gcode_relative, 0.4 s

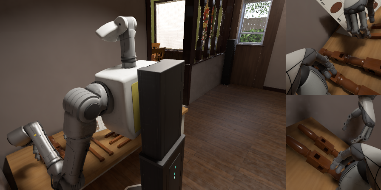R 522 66 720, 0 -1 -100, 13 99 -1, 59, tips 12 13 134, 25 88 135, 7 88 135, -11 89 132. L 550 279 738, 0 0 -100, -76 65 0, 59, tips 12 -13 134, 25 -88 135, 6 -88 135, -11 -89 131. Base. Camera -409 541 1411, 55 -74 -39, -82 -58 -4

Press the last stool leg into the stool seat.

T1 G91 G1 X57.3 Y57.3 Z-17.9 A0.2 B0.0 C-0.2 S59.1
T2 G91 G1 X0.0 Y0.0 Z0.0 A0.0 B0.0 C0.0 S59.2
